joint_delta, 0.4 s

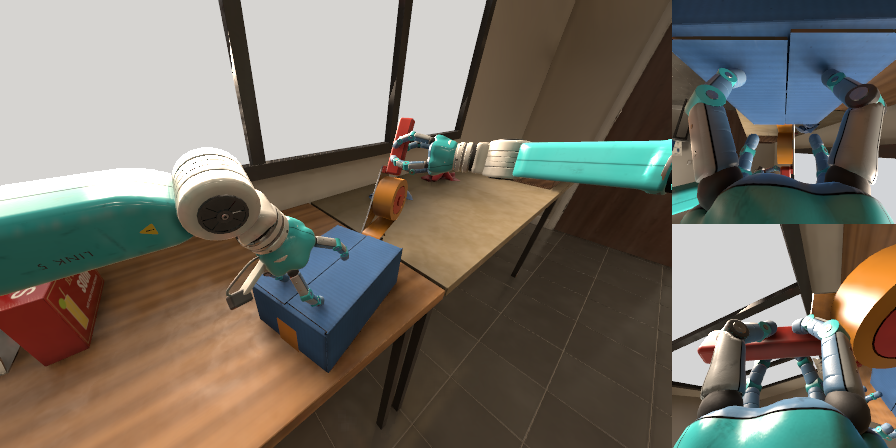R joints 37 50 -38 65 -18 30 -35, 655 -323 274, 75 65 -7, -63 69 -37, 26, tips 0 -20 122, 21 0 122, 0 20 122, -21 0 122. L joints 52 16 -65 88 -140 60 160, 461 -69 141, 34 -46 -82, 23 88 -41, 100, tips 0 57 123, 58 0 123, 0 -56 123, -56 0 123. Torso joints 579. Base. Head -16 30. Camera 163 -25 398, 83 -24 -50, -27 -96 0

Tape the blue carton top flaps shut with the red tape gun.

R503505495508505497516485t501526485i460501466m502460462r538501470 L494500497498493494501504t500503500i507500499m500500500r500500500 B500500500
